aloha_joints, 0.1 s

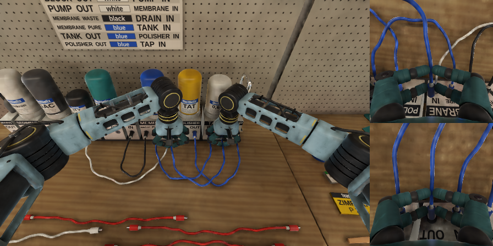R joints 71 29 -78 77 72 -87 -44, 550 -142 45, 3 0 -100, -1 100 0, 2, tips 19 -8 109, 19 10 109, -19 13 108, -19 -13 109. L joints 73 19 -76 82 72 -95 -27, 510 47 90, 3 0 -100, -5 100 0, 1, tips 19 8 109, 19 -10 109, -19 -13 109, -19 13 109. Torso joints 708. Base. Head 0 45. Camera 135 0 571, 71 0 -71, 0 -100 0
[1.281, 0.330, -1.324, 1.439, 1.252, -1.660, -0.464, 0.01, 0.019, 0.008, 0.109, 0.019, -0.010, 0.109, -0.019, -0.013, 0.109, -0.019, 0.013, 0.109, 1.245, 0.505, -1.364, 1.343, 1.259, -1.523, -0.763, 0.01, 0.019, -0.008, 0.109, 0.019, 0.010, 0.109, -0.019, 0.013, 0.108, -0.019, -0.013, 0.109, 0.708, 0.000, 0.000, 0.000, -0.001, 0.785]

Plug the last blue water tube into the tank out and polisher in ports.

[1.281, 0.329, -1.324, 1.435, 1.252, -1.659, -0.466, 0.00, 0.019, 0.006, 0.107, 0.019, -0.006, 0.107, -0.019, -0.010, 0.107, -0.019, 0.010, 0.107, 1.247, 0.492, -1.363, 1.320, 1.260, -1.522, -0.772, 0.00, 0.019, -0.006, 0.107, 0.019, 0.005, 0.106, -0.019, 0.009, 0.106, -0.019, -0.010, 0.107, 0.708, 0.000, 0.000, 0.000, 0.000, 0.782]
